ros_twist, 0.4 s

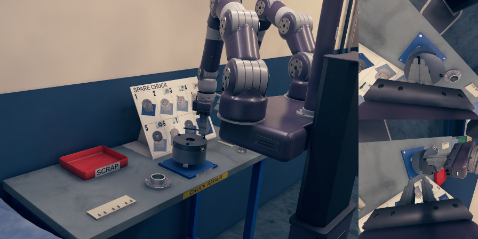R 389 -162 193, -1 71 -71, -2 71 71, 22. L 360 -31 142, 0 0 -100, -53 85 0, 4. Base. Camera -486 1050 616, 64 -71 -30, -73 -68 7

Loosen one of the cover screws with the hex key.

right_twist: {linear: {x: 0.000, y: 0.000, z: 0.000}, angular: {x: 0.00, y: 0.00, z: 0.00}}
right_gripper: {position: 0.022}
left_twist: {linear: {x: -0.005, y: 0.003, z: -0.002}, angular: {x: 0.00, y: -0.01, z: 0.64}}
left_gripper: {position: 0.000}
cmd_vel: {linear: {x: 0.000, y: 0.000}, angular: {z: 0.000}}
